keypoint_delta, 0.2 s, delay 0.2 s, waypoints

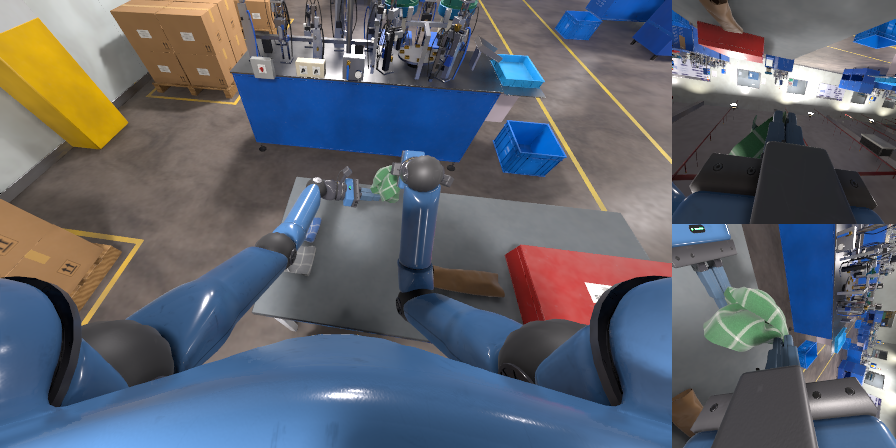R 203 489 505, 9 65 75, 8 -76 65, 2. L 150 647 526, 98 19 0, 0 -1 100, 6. Base. Head 0 58. Camera 1682, 0 85 53, 100 0 0

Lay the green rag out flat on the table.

R507508500502497503502503497 L485442494491535487489537497 B500500500 E504500
